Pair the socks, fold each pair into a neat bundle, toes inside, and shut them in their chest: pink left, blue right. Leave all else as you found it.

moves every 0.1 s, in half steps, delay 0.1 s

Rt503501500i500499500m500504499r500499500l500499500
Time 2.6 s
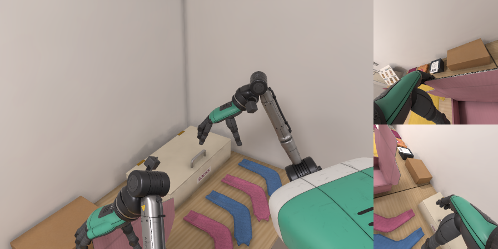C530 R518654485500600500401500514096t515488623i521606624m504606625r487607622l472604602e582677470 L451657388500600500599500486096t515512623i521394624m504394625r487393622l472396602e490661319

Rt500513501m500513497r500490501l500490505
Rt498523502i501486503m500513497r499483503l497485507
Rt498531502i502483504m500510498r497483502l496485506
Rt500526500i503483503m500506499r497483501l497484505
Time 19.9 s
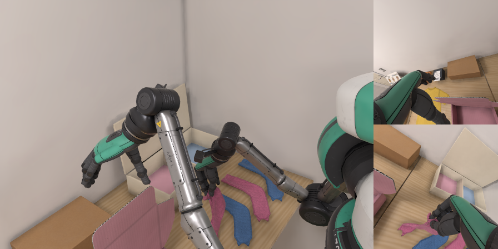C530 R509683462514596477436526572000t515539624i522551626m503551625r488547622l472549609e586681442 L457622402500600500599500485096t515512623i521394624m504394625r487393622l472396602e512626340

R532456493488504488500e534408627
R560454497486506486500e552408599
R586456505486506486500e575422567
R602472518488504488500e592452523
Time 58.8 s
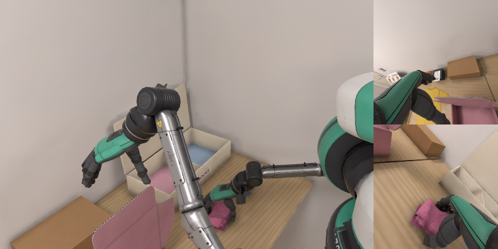C530 R519726479500600500406500534073t515503624i521592626m504591625r488592622l473592608e624661460 L457622403500600500599500485096t515512623i521394624m504394625r487393622l472396602e512626340

Rt500513500i500488500m500488500r500488500l500489500
Rt500511500i500487500m500488500r500488500l500491499
Rt500509500i500488500m500488500r500488500l500490500
Rt500509500i500488500m500488500r500488500l500488500
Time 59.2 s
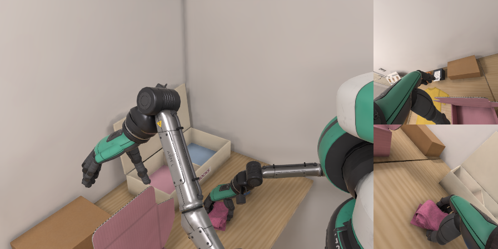C530 R519726479500600500406500534046t515518624i521581625m504576625r488577622l473578609e624661460 L457622403500600500599500485096t515512623i521394624m504394625r487393622l472396602e512626340

Rt500509500i500488500m500488500r500487500l500488500
Rt500510500i500488500m500489500r500489500l500489500
Rt500511500i500488500m500494500r500494500l500495500
Rt500503499i500498499m500498499r500496500l500497500
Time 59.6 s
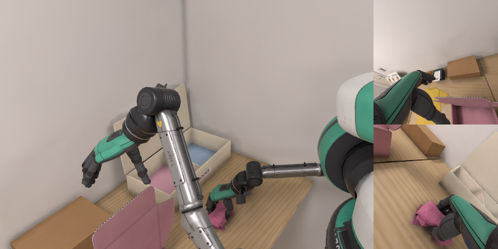C530 R519725479500600500406500534021t515528625i521566626m504562626r488561622l472563609e624661460 L457622403500600500599500485096t515512623i521394624m504394625r487393622l472396602e512626340

Rt502519494i500490497m501493498r500495500l500495500
Rt504532485i499483493m501488495r500494500l500494500
Rt505537481i499479492m501487495
hold
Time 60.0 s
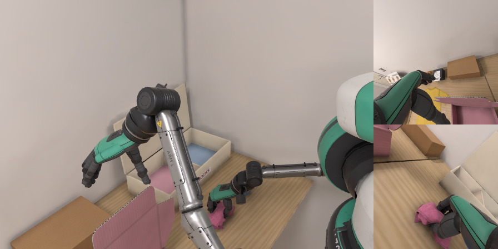C530 R519725479500600500406500534006t516537623i521559624m504557625r488556622l472557609e624661460 L457622403500600500599500485096t515512623i521394624m504394625r487393622l472396602e512626340

Rt504532483
Rt503530485i499482493r500498499l500499500
hold
R500490500t502524489i500485495m500489496r500497499l500499500
R498464500t502520492i501487496m500490497l500499500
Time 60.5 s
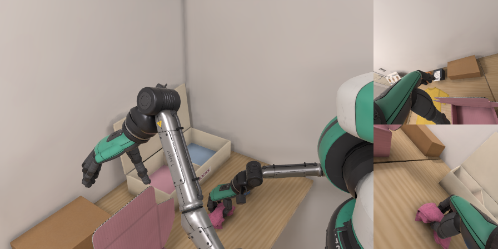C530 R519725479500600500406500534005t516538623i519559625m505557625r487554622l472555609e624661460 L457622403500600500599500485096t515512623i521394624m504394625r487393622l472396602e512626340

R498436500t502517494i501488497m500491497
R496414502t501514495i500490497m500492497r500498500l500499500
R490404508t500511497i500492498r500497500l500498500
R482402514t500508498i500494498m500494498
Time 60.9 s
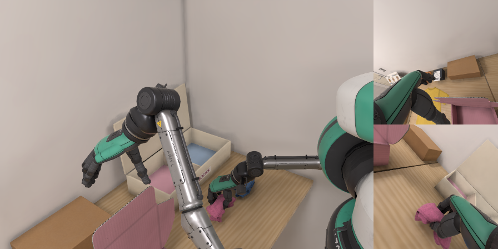C530 R518713479500600500406500534006t516537624i520559626m504556626r487552622l472554609e625658462 L457622403500600500599500485096t515512623i521394624m504394625r487393622l472396602e512626340

R480410518t500506498i500495498m500495498e479474534
R482424514t500505499i500496499e480476530
R486446510t499504499i500497499
R492474504
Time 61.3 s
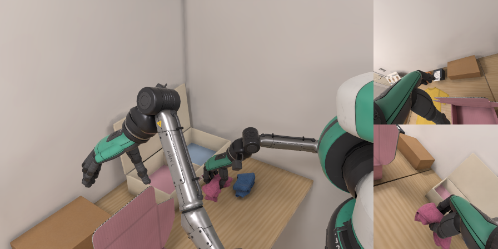C530 R514695482500600500406500534007t516535624i520559625m504555626r487550622l472552609e622653468 L457622403500600500599500485096t515512623i521394624m504394625r487393622l472396602e512626340

Rt499504499i500498499m501497499
hold
Rt499503500
hold
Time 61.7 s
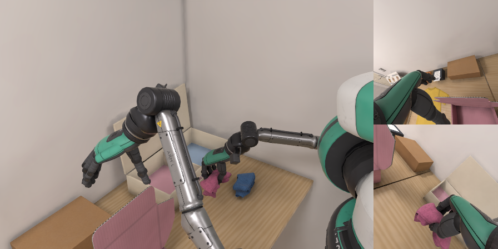C530 R513691483500600500406500534008t516534625i520559625m504555626r487550622l472552609e621652470 L457622403500600500599500485096t515512623i521394624m504394625r487393622l472396602e512626340

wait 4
R498500504l500499500
R478500520500502502500
R453498537500506502500
R433498555502508502500
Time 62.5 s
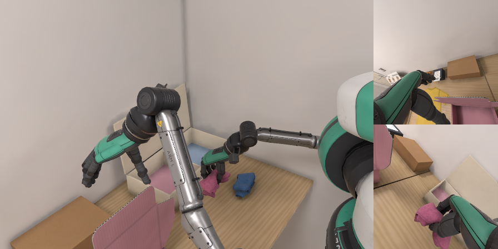C530 R512692484500600500406500534009t516533625i520559625m504555626r487550622l472551609e619652471 L457622403500600500599500485096t515512623i521394624m504394625r487393622l472396602e512626340

R421498567502508504500
R415496571502508504500
R415494571502510506500
R417492571504510506500
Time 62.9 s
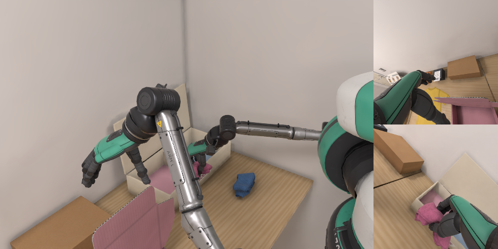C530 R496692497499600500408499539009t515533625i520559625m504555626r487550622l472551609e603647479 L457622403500600500599500485096t515512623i521394624m504394625r487393622l472396602e512626340

R419496571504510506500
R419504569502510506500
R423518561502508506500
R439540543504506504500
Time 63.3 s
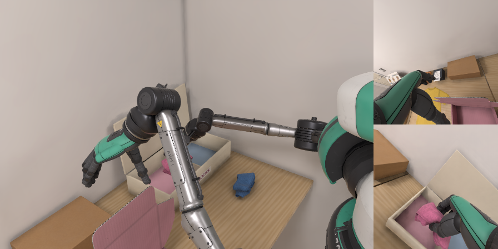C530 R478691513496600502411495546009t515533625i520559625m504555626r487550622l472551609e584647479 L457622403500600500599500485096t515512623i521394624m504394625r487393622l472396602e512626340

R460560525
R480572512502502502500
R492574502
R498574498
